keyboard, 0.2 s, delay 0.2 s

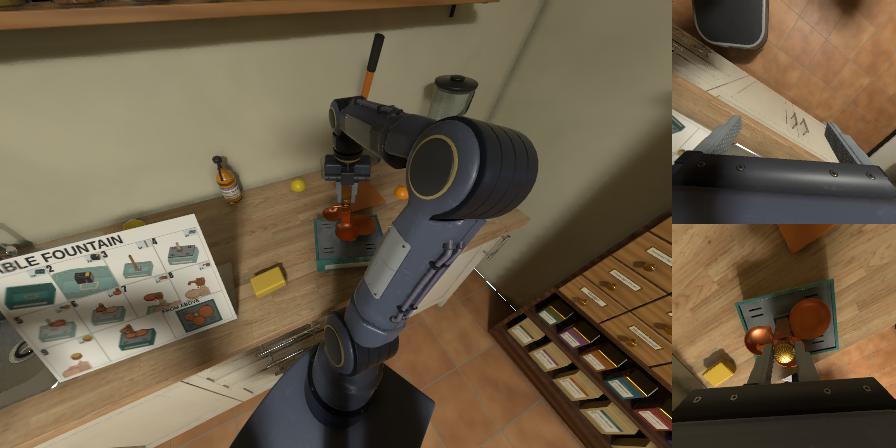R 29 428 486, 0 100 1, 100 0 -3, 27. L -574 426 -154, 0 100 0, -59 0 -81, 110. Base. Head -54 48. Camera 639, 0 74 67, 100 0 0

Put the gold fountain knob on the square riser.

R> f1 x27
